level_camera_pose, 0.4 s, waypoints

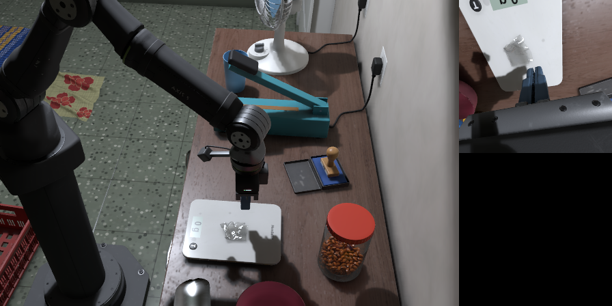R 40 853 714, 0 100 0, 0 0 100, 2. Camera 1759, 0 70 72, 100 0 0
R510713429500600500500500600002

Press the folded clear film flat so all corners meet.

R505699429500600500500500600080
